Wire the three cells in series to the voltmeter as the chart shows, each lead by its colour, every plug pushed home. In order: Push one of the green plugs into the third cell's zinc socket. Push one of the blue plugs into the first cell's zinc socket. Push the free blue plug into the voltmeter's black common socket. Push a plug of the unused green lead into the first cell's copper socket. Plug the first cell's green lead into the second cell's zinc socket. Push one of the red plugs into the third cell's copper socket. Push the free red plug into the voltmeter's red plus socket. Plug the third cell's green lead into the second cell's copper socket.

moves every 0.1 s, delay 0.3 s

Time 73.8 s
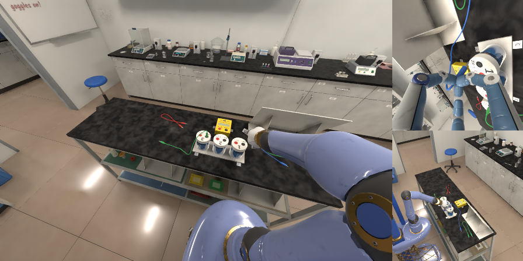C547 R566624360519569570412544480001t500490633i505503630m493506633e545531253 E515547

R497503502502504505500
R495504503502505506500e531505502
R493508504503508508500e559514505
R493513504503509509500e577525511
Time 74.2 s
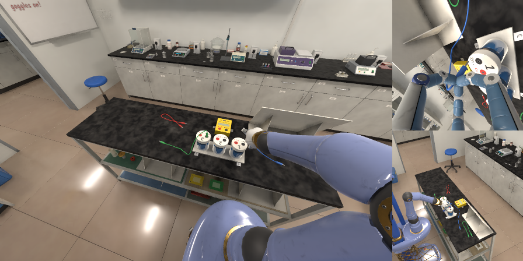C547 R565625361519568570409539487001t500490633i505503631m493506634e552531253 E515547

R495514502502507507500e570530514
R496510501501504504500e547525512
R497505500
R499501500500500500500
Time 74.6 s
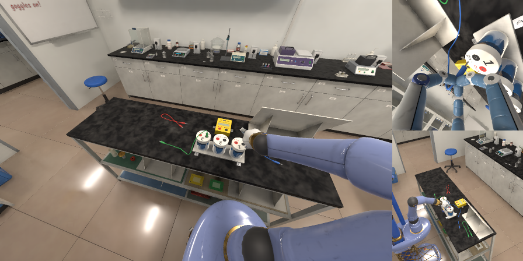C547 R563627363519567571405530498001t500490633i505503631m493506634e575537255 E515547

hold
hold
hold
R500501500e507505502
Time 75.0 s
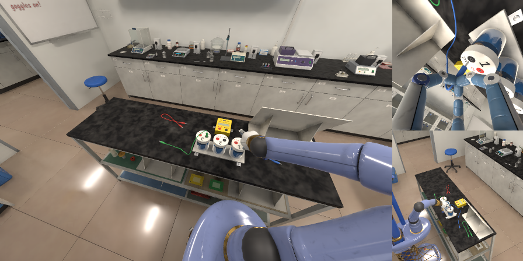C547 R562631363520567571403525503001t500490633i505503631m493506634e586544258 E515547

R500503500
R500503501e508506503
hold
R499500500
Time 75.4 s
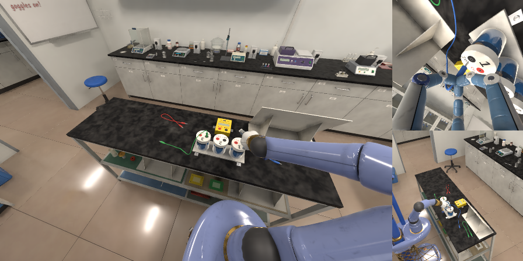C547 R562631363520567571403525503001t500490633i505503631m493506634e588544259 E515547

hold
hold
R500501500502500501500e520514501
R500502500504500503500e539531502
R501504500505500504500e545540503
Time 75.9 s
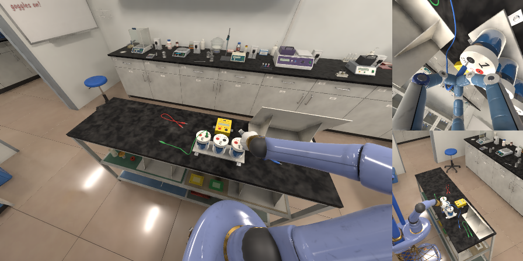C547 R562632363520567571403525503001t500490633i505503631m493506634e589546259 E515547

R500506499505500503500e539541505
R498505500502500502500e525529505
R499504501497500502500e511515505
R500503501491500502500e503505506
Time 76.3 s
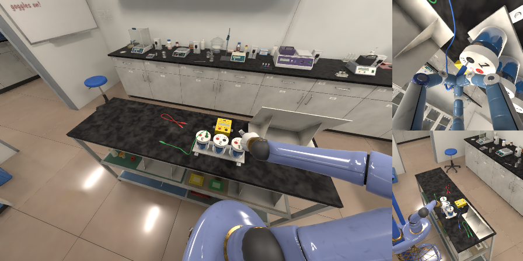C547 R562632363517565574402522504001t500490633i505503631m493506634e602556260 E515547

R501503501488500502500
R500502501488500502500
R499501501491500501500
R500501501495500501500
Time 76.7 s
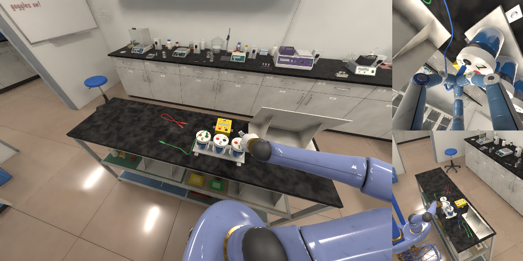C547 R562634364515566573402519504001t500491633i506503631m493506634e609564262 E515547

hold
R500500500500500500500t500508495i494497496m509493492
Ri493497495
hold
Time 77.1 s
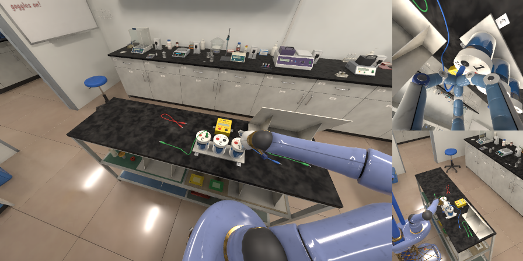C547 R562636364514577562401517501001t500491633i505503631m493506634e607562264 E515547

Rm510492492
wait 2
R501500500494500501500t500507495i494497496m508493492
R501500500488500502500t500509494i492496494m511491490
R500500501485500503500i491495493m512491489
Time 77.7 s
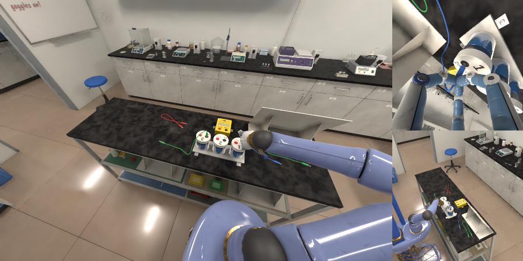C547 R562636364514577562401517501000t500491633i505503631m493506634e606562264 E515547

R500501501484500503500t500510493
R501501501484500503500
R501501501484500503500
R500501501484500503500t500511492i490494491m514490487
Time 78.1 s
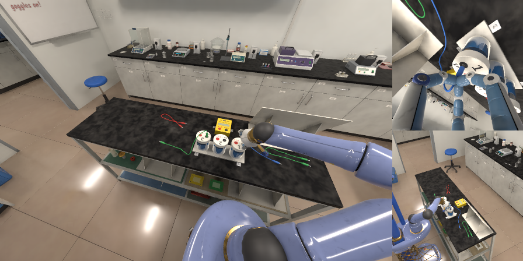C547 R562636364512584553401515499000t500491633i505503631m493506634e605561267 E515547

R500501501486500502500t500512492i488493490m515489486
R500503501491500501500t500513490i487493488m517488484
R500505500
R501507499t500513491
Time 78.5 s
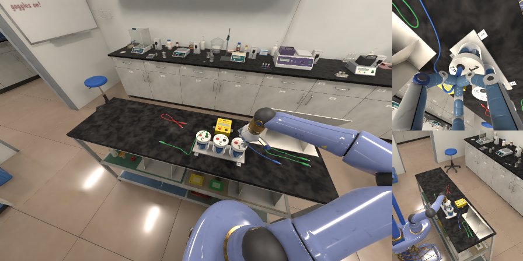C547 R562637364508594533401510496000t500491633i505503631m493507634e604564275 E515547

R501509500
R501510500
R501509500e503506503
R501510500
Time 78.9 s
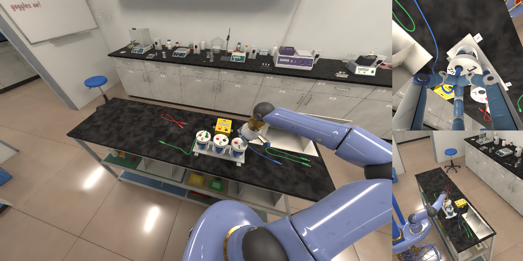C547 R562638364506597522400507495000t500491633i505503631m493507634e604565279 E515547

hold
hold
R500506500i487492489
R500503500t500509493i491494491m513490488
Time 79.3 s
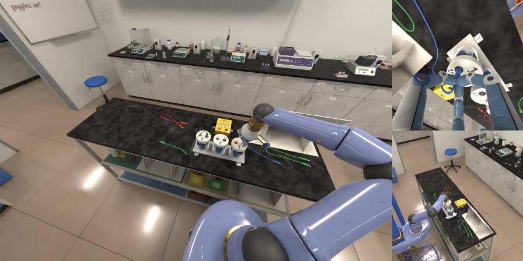C547 R562639365506597523400508495000t500491632i505503631m493507633e605566280 E515547

R500501500t500499498i501500498m502496495
R500500500t500490500i511506501m492502498
R500497499t500488501i513508502m489504499
R499494498t500488501m488505501
R498490495t500495501m494503502
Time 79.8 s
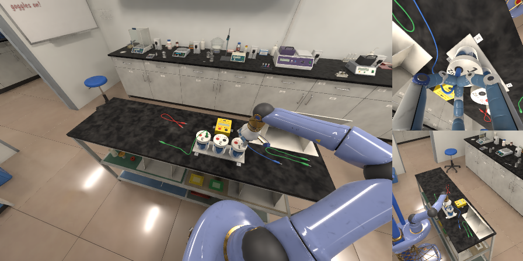C547 R562638364506597522400508495001t500491632i505503630m493507633e604566279 E515547

R497486492501499499500t500499500m498501501
R497482489502496498500
R497478486504492497500
R499475484507487496500
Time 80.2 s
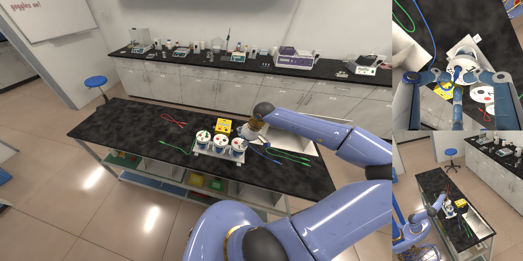C547 R561636363506597522400508495026t500478632i517510632m482510632e604564278 E515547

R501473483510482494500e510500466
R505473482512477491500
R508475482513473488500e517514461
R512476482513472485500
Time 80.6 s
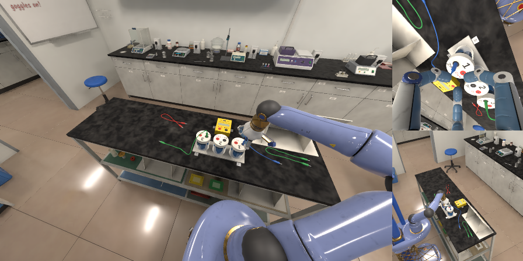C547 R560627357508595530402513484026t500479633i518511632m481511633e604561269 E515547

R515478483513472483500e518525461
R518479484512472481500
R521479486512473480500
R522480487511474479500
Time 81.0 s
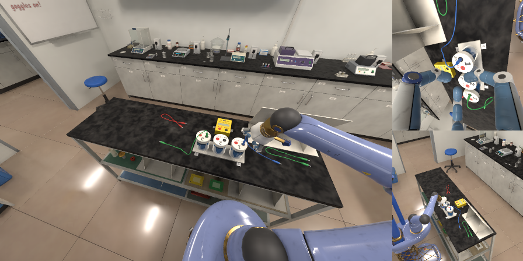C547 R562617350508588547415531458026t500479633i518511632m481511633e611565252 E515547

R520481487510476480500e504522462
R518484489509480482500e495511459
R514487490507484486500e490504463
R510490493505488490500e492504474
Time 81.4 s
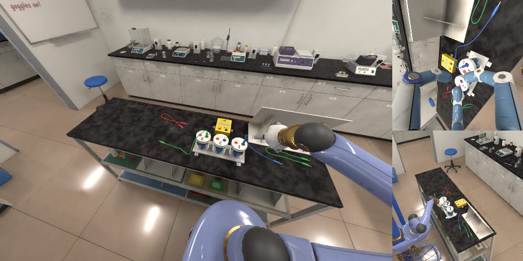C547 R571607342508573568455563437026t500479633i518511632m481511633e617578236 E515547

R506493496504492494500e496504484
R503497499
hold
R500500500500500500500
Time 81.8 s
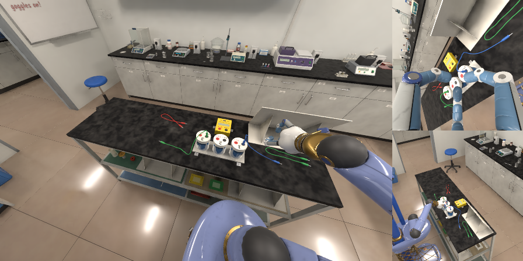C547 R577602337505564577486576437026t500479633i518511632m481511633e614581221 E515547

hold
hold
R502499501500500498500
R505494503502499494500e495494496
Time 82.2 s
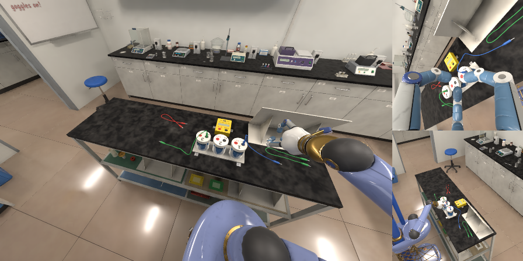C547 R578602336504562578490578438026t500479633i518511632m481511633e614582219 E515547

R509488504504497488500e490489492
R514482506506495482500e486484489
R518475507507493475500e482479487
R521470508507491468500e476475485
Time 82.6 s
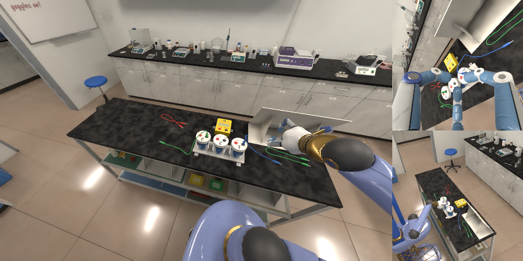C547 R579601337505562578492578438026t500479633i518511632m481511633e613581219 E515547

R522465508506490461500e469471485
R521462509503489455500e463467486
R519460509500487449500e459465489
R517462510497486443500e455464493
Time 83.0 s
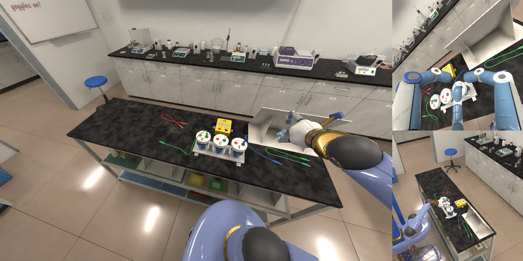C547 R586593339515552584522581446026t500479633i518511632m481511633e605573214 E515547

R514466510492485438500e451463498
R510473512487484435500e449464505
R507483515482483434500e449466513
R506494516477482434500
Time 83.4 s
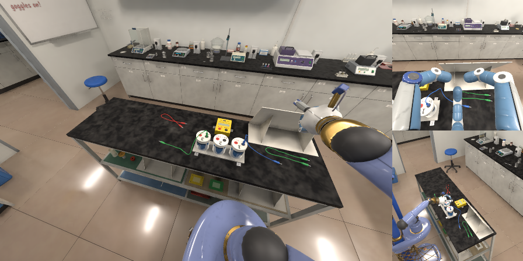C547 R599575344531532590583537458026t500479633i518511632m482511633e588557210 E515547

R506507516472481435500
R508520515469479438500
R509533513467477443500
R513543508465475448500e476485542
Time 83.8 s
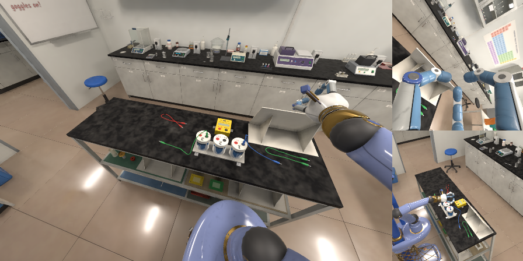C547 R605565350534524591580442485026t500479633i518511632m482511633e567543215 E515547

R515551501465474454500e480488544
R516555494465474461500
R517556488467474468500e491494544
R517554483469474475500
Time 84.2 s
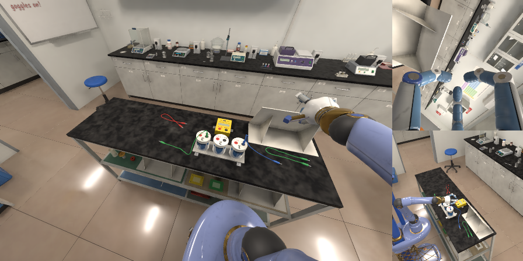C547 R609575357530540587504409541026t500479633i518511632m482511633e552534231 E515547

R515550480472476481500
R512544478476479486500
R510535479481482490500
R507527483486485493500
